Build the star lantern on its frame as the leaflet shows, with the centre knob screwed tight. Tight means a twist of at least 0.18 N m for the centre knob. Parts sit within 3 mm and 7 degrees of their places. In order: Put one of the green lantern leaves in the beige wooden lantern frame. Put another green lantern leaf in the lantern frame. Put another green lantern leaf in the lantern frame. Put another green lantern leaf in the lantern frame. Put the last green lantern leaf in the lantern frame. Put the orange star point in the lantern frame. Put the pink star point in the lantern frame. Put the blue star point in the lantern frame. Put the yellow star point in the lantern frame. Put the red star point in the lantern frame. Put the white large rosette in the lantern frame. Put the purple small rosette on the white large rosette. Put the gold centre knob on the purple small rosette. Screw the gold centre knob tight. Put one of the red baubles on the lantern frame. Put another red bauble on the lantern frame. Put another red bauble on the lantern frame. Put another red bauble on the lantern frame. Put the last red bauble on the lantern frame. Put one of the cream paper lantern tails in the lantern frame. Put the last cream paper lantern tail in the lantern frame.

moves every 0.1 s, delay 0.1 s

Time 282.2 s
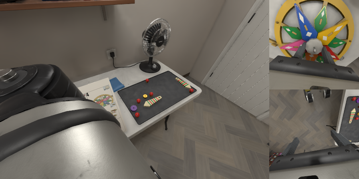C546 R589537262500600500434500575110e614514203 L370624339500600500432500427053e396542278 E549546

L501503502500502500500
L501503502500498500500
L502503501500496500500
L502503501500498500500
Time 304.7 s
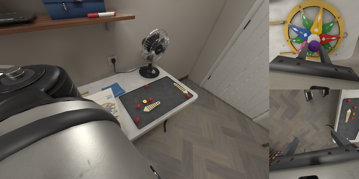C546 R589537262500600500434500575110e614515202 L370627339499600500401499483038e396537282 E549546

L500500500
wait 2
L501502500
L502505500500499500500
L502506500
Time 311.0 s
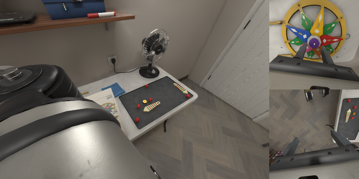C546 R589537262500600500434500575110e614515203 L371628339499600500402499482048e396537282 E549546

hold
hold
hold
L508500505500501500490
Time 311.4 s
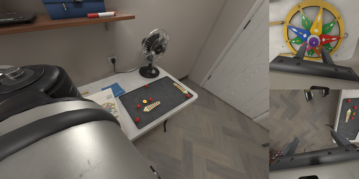C546 R589537262500600500434500575110e614515203 L371627339499600500402499483048e396536281 E549546

L518499511500502500500
L528498518500503500500
L535498522500504500500
L538499524500504500500
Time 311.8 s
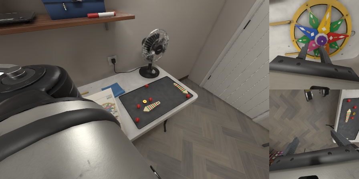C546 R589537262500600500434500575110e614515203 L382626346499600500401499487038e396534286 E549546

L537500524500504499500
L536499524500504499500
L537498524500505500500
L539498522500505500500
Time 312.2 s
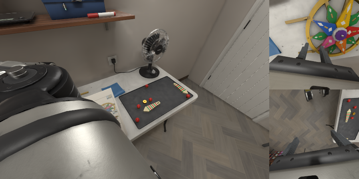C546 R589537262500600500434500575110e614515203 L400626358499600500400499495038e399533295 E549546

L541498520500505500500
L542498519500504500500
L542498518500504500500e509503520
L542500516500505499500
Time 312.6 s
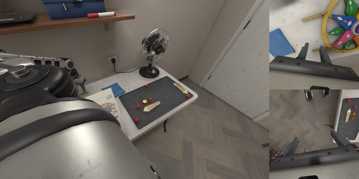C546 R589537262500600500434500575110e614514203 L416625365499600500400499500038e403533304 E549546

L543501514500505499500
L544499513500505500500
L545496513500505500500
L546496510500505500500
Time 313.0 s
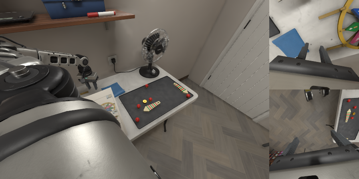C546 R589537262500600500434500575110e614514203 L436624371500600500400500508038e408533314 E549546

L545499508500505500500
L544500506500504500500
L545501505500504499500
L545501505500505499500
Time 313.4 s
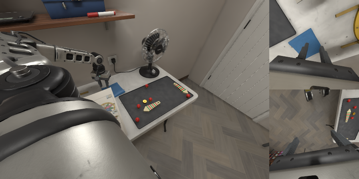C546 R589537262500600500434500575110e614514203 L458624374500600500401500516038e417534324 E549546

L545502506500504500500
L545501506500504500500
L545501506500504500500e530499522
L545501504500504500500e532498521
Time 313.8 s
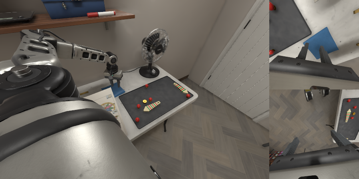C546 R589538262500600500434500575110e614515203 L478625376500600500402500522038e429536334 E549546

L546501503500505500500e533499519
L545501501500505500500e532501516
L545500500500505500500e532501514
L545500499500505499500
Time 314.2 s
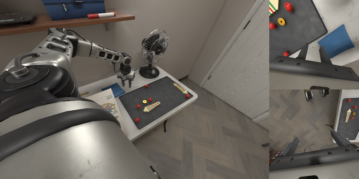C546 R589538262500600500434500575110e614515202 L495626377499600499404500528038e443535341 E549546

L545501497500505499500
L540503489501505500500
L535504479501506500500
L528507469500506500500
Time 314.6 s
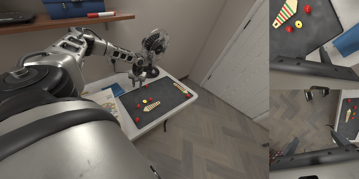C546 R589537262500600500434500575110e614515203 L513626372500600500407500536038e456536345 E549546

L523512463500504500500e514501502
L520518464e516503502
L518522468e518508501
L510524480e514511500
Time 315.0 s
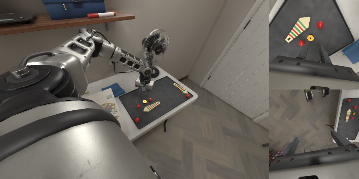C546 R589538262500600500434500575110e614515202 L522634356499600500408499539038e463539345 E549546

L502522493e509509500
L499514500
hold
hold
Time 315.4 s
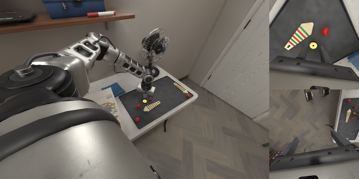C546 R589537262500600500434500575110e614514203 L523639355500600500408500539038e466541345 E549546

hold
hold
L501501502
L503501504
L503502505500501500500
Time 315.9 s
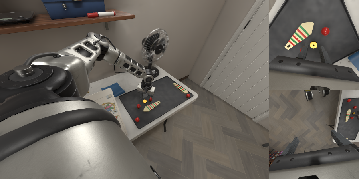C546 R589537262500600500434500575110e614514203 L523640356500600500408500539038e466541345 E549546

L502503505
L501504502
L501505501
L500505500
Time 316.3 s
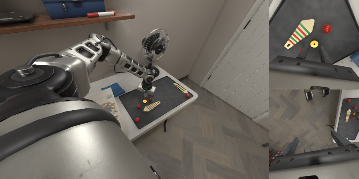C546 R589537262500600500434500575110e614514203 L524642357500600500408500540038e468543345 E549546

L500505499
L500506500
L500506500
L500505500
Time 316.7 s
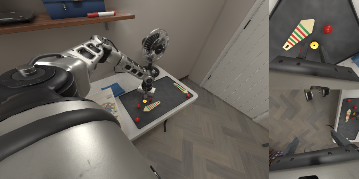C546 R589537262500600500434500575110e614514203 L524644357500600500408500540038e469544345 E549546

L500505500
L500506500
L500506500
L500505500
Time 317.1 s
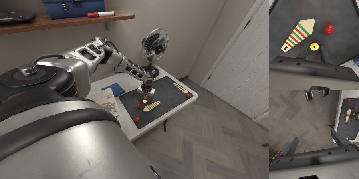C546 R589537262500600500434500575110e614514203 L524647357500600500408499540038e470545345 E549546

L500503500
hold
hold
L499500500
hold
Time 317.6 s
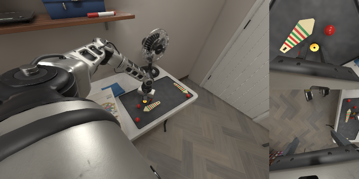C546 R589537262500600500434500575110e614514203 L524647357500600500408500540038e470546345 E549546

L499501500
L499501500500500500462
hold
hold
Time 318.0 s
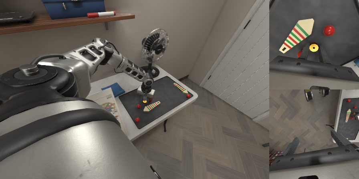C546 R589537262500600500434500575110e614514203 L523647357500600500408500540028e470546345 E549546

hold
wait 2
L500486500
L499471501500499500500
L496458509500496500500e482478502
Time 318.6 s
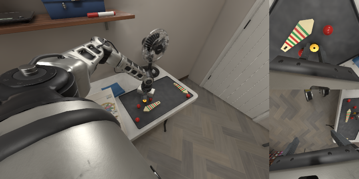C546 R589537262500600500434500575110e614514203 L523641357500600500408500540028e467543345 E549546

L492453518499492500500e480477501
L488463529499486500500e482484499
L484477537500481500500e488492499
L480487536500478500500
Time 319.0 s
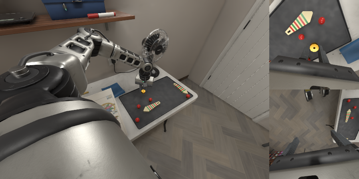C546 R589538262500600500434500575110e614515202 L517626371500600500401500517028e459536345 E549546

L478490530500478500500
L474494519500478500500
L471498508500478500500
L469500502500478500500
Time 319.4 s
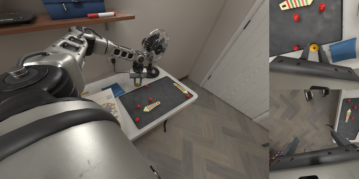C546 R589537262500600500434500575110e614515202 L505623377501600500401500483028e452536344 E549546

L467500500500478501500
L464501498500478501500
L461501497500478500500
L458500496500478500500
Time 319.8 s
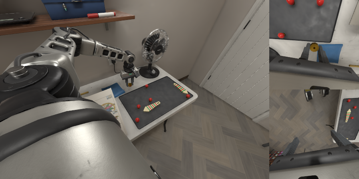C546 R589537262500600500434500575110e614515202 L491624377500600500411500455028e439535340 E549546

L457498497500479500500
L456499498500479500500
L456500497499478500500
L455500496499478501500
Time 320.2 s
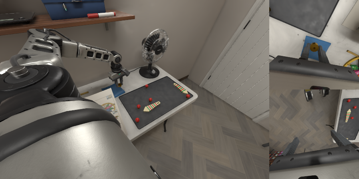C546 R589537262500600500434500575110e614515202 L470623375500600499434500425028e426534332 E549546

L454500496500478501500
L454501495500478500500e475502477
L455501495500478500500e478503477
L457501495500479500500e480502478
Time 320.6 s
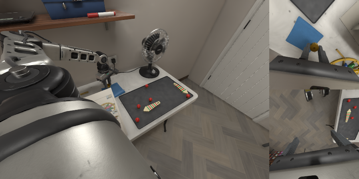C546 R589537262500600500434500575110e614514203 L450622373500600500462500407028e415534322 E549546

L459501495500479500500e484500480
L462501494500478501500
L465500494500478501500
L468499493500478500500
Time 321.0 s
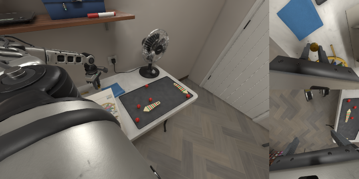C546 R589537262500600500434500575110e614515203 L435623371500600499490499400028e408534314 E549546

L471499492500478500500
L474499491500478500500
L476499490500478500500e491501483
L476498488500479500500
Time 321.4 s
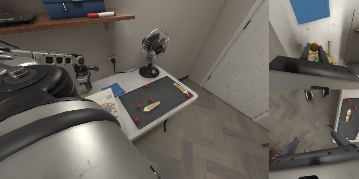C546 R589537262500600500434500575110e614515202 L423623367500600500524500403028e404534307 E549546

L476498486500479500500
L474499486500478501500
L473500487500478501500
L472500485500478500500
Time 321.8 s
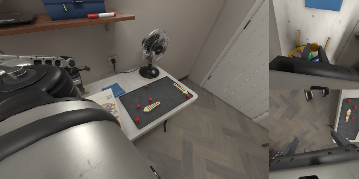C546 R589538262500600500434500575110e614515202 L411623360500600500558500418028e400534299 E549546

L470500483500478500500
L467499481500478500500e493501478
L464498480500479500500
L457498478500480500500
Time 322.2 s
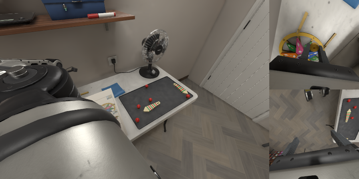C546 R589538262500600500434500575110e614515202 L398622353500600500579500438028e397533290 E549546

L450499474499482500500
L448503473500488500500
L451507475500495500500
L466516482
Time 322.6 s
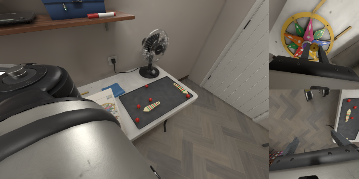C546 R589538262500600500434500575110e614515203 L376623342501600500589499454028e396535282 E549546

L483522491500500501500
L494516497
hold
hold
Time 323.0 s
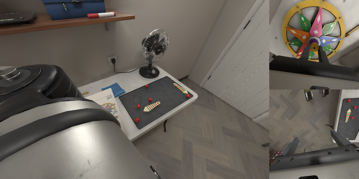C546 R589538262500600500434500575110e614515202 L371630339500600500589500454028e396539282 E549546

hold
L499502499
L498503498
L498503498
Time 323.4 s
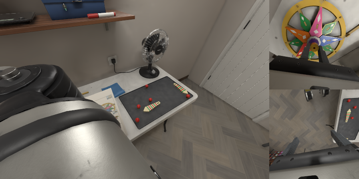C546 R589538262500600500434500575110e614515202 L371630339500600500589500454028e396539282 E549546

L498503499
hold
L500501500
hold
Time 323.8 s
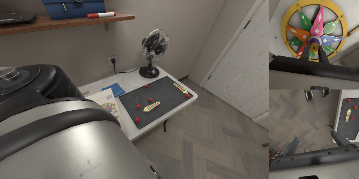C546 R589538262500600500434500575110e614515202 L371631339500600500589500454028e396540282 E549546

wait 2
L501502500
L501503500
L500503500
L500502499
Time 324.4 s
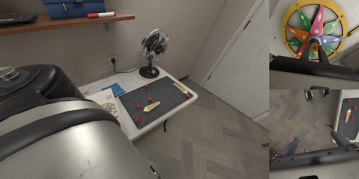C546 R589538262500600500434500575110e614515203 L371632339500600500589500454028e396540282 E549546

L500500500
hold
L500500500
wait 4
L500501500
L499502500500502499500
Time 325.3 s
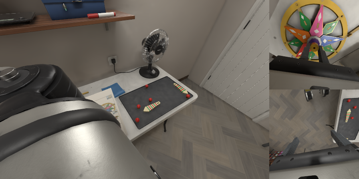C546 R589538262500600500434500575110e614515202 L371632339500600500589500454028e396540282 E549546

L499502500500506499500
L499502500500512500500
L500502500500517500500
L501501500500523500500
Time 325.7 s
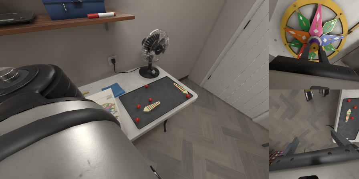C546 R589538262500600500434500575110e614515202 L371633338501600499582499443028e396541282 E549546

L500501501500529500500
L500501501500533500500
L500501501500534500500
L500502500501534500500
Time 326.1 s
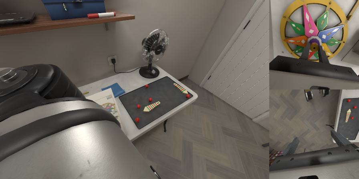C546 R589538262500600500434500575110e614515202 L370633339500600499544499410028e396542282 E549546

L500502500501534499500
L501502500500535499500
L501501501500535500500
L500502500500534500500
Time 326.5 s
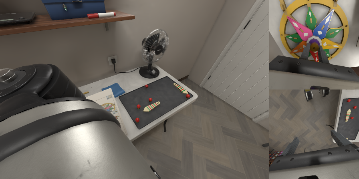C546 R589538262500600500434500575110e614515202 L371634339500600500493500400028e397544282 E549546

L500502500500534500500
L500502500500534500500
L500502500500534500500
L500502500500534500500
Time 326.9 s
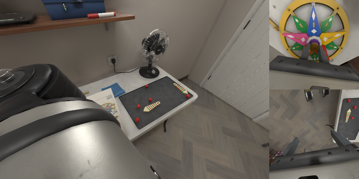C546 R589538262500600500434500575110e614515203 L370634339500600500450500413028e397545282 E549546

L500502499500535500500
L500502499500535500500
L500502499500534500500
L500502499500534500500
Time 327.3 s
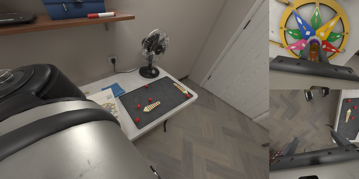C546 R589538262500600500434500575110e614515202 L371634339500600500413500450028e397545281 E549546

L500502499500534500500
L500502499500534500500
L500502498500534500500
L499502498500534500500
